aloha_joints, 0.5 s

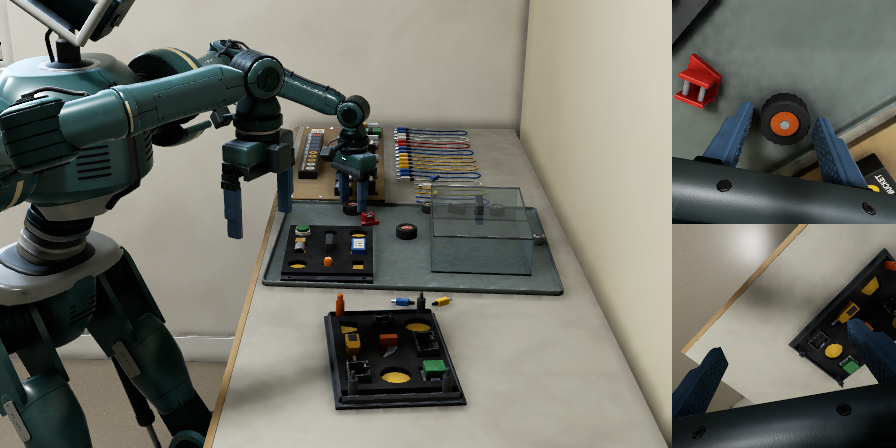R joints 111 22 -92 87 -71 97 -114, 465 -64 269, 0 0 -100, 0 100 0, 110. L joints 89 114 -107 99 88 -72 53, 213 613 28, 0 0 -100, -92 38 0, 55. Torso joints 356. Base. Camera 1248 -1104 772, -50 79 -37, 85 53 0
[1.558, 1.992, -1.866, 1.724, 1.528, -1.262, 0.918, 0.50, 1.932, 0.387, -1.603, 1.519, -1.241, 1.690, -1.994, 1.00, 0.356, 0.000, 0.000, 0.000]

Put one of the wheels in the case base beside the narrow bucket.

[1.558, 1.993, -1.865, 1.725, 1.528, -1.262, 0.918, 0.30, 1.932, 0.387, -1.603, 1.520, -1.241, 1.690, -1.994, 1.00, 0.356, 0.000, 0.000, 0.000]
